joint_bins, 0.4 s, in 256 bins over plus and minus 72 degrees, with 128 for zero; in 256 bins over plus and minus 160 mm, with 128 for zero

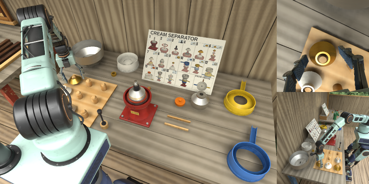R joints -41 72 1 64 -1 45 3, 502 408 28, 0 0 -100, 63 -78 0, 94. Torso joints 408. Base. Camera -133 -340 815, 61 30 -73, 37 -92 -7

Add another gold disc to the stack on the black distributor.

128 128 128 128 128 128 128 134 128 128 128 128
